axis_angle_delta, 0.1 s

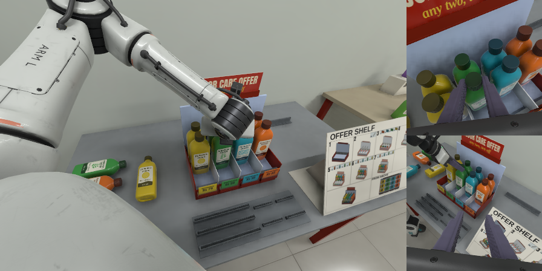R 573 -175 415, 7 74 -67, 99 -10 0, 44. L 514 237 229, 59 35 -73, 51 -86 0, 32. Base. Head 36 42. Camera 138 49 591, 60 44 -67, 59 -81 0

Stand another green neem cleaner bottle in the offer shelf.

right position: 0.0 0.0 0.0
left position: -0.1 -0.2 0.2; rotation: 0.60 -0.18 -0.78 0.1; gripper: 0.0
base: 0.0 0.0 0.0
head: -0.1 0.0
